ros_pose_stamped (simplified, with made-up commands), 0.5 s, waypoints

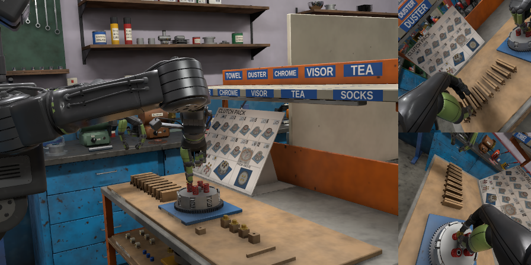R 501 -29 112, 0 0 -100, 41 91 0, 0, tips 13 36 124, 17 55 125, 7 45 63, -10 43 56, -22 42 51. L 448 283 172, -2 -1 -100, -97 25 2, 21, tips 15 -29 125, 24 -65 126, 6 -64 125, -10 -41 66, -21 -39 59. Base. Camera -30 -1052 398, 48 87 -14, 87 -49 -5
right_pose: {position: {x: 0.5009, y: -0.0292, z: 0.1115}, orientation: {x: -0.209, y: -0.978, z: 0.002, w: 0.000}}
right_gripper: {position: 0.0000}
right_thumb: {thumb_x: 0.0135, thumb_y: 0.0360, thumb_z: 0.1243}
right_index: {index_x: 0.0172, index_y: 0.0551, index_z: 0.1248}
right_middle: {middle_x: 0.0067, middle_y: 0.0449, middle_z: 0.0626}
right_ring: {ring_x: -0.0102, ring_y: 0.0432, ring_z: 0.0562}
right_little: {little_x: -0.0220, little_y: 0.0419, little_z: 0.0512}
left_pose: {position: {x: 0.4477, y: 0.2831, z: 0.1719}, orientation: {x: 0.612, y: -0.791, z: -0.001, w: 0.011}}
left_gripper: {position: 0.0209}
left_thumb: {thumb_x: 0.0147, thumb_y: -0.0289, thumb_z: 0.1245}
left_index: {index_x: 0.0240, index_y: -0.0651, index_z: 0.1257}
left_middle: {middle_x: 0.0064, middle_y: -0.0645, middle_z: 0.1253}
left_ring: {ring_x: -0.0096, ring_y: -0.0406, ring_z: 0.0660}
left_little: {little_x: -0.0210, little_y: -0.0394, little_z: 0.0591}
base: {forward: 0.0000, left: 0.0000, turn_left: 0.000}

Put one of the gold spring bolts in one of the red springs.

right_pose: {position: {x: 0.5013, y: -0.0300, z: 0.1104}, orientation: {x: -0.501, y: -0.866, z: 0.001, w: -0.002}}
right_thumb: {thumb_x: 0.0180, thumb_y: 0.0538, thumb_z: 0.1178}
right_index: {index_x: 0.0189, index_y: 0.0413, index_z: 0.1193}
right_middle: {middle_x: 0.0067, middle_y: 0.0449, middle_z: 0.0625}
right_ring: {ring_x: -0.0106, ring_y: 0.0417, ring_z: 0.0573}
right_little: {little_x: -0.0216, little_y: 0.0419, little_z: 0.0512}
left_pose: {position: {x: 0.4480, y: 0.2831, z: 0.1713}, orientation: {x: 0.612, y: -0.791, z: -0.002, w: 0.011}}
left_thumb: {thumb_x: 0.0148, thumb_y: -0.0287, thumb_z: 0.1245}
left_index: {index_x: 0.0240, index_y: -0.0644, index_z: 0.1256}
left_middle: {middle_x: 0.0064, middle_y: -0.0644, middle_z: 0.1249}
left_little: {little_x: -0.0208, little_y: -0.0393, little_z: 0.0592}
base: {forward: -0.0005, left: 0.0002, turn_left: 0.000}
